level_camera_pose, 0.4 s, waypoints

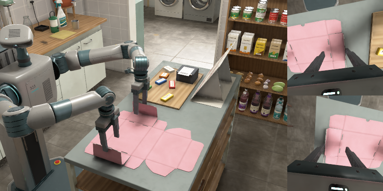R -164 907 1067, 3 100 6, 43 -7 90, 90. L -31 908 1347, -3 100 -6, 43 7 90, 90. Base. Camera 992, -1 52 85, 100 1 0
R459727517503600506543493590090 L492727587497600494543507590090 B500500500

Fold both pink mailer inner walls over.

R465732529508598517543481588090 L487732575492598483543518589090
